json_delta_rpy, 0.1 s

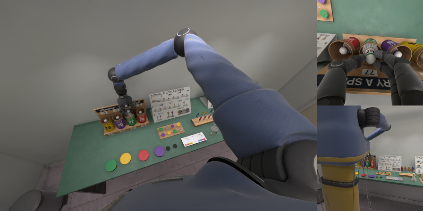R 753 52 223, 1 0 -100, -1 100 0, 19, tips 0 -23 177, 15 19 178, -15 18 178. Base. Camera 134 -27 937, 63 -20 -75, -30 -95 0

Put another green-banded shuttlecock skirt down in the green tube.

{"arm": {"position": {"x": 0.0, "y": -0.2, "z": -4.7}, "grip": 0.03}}
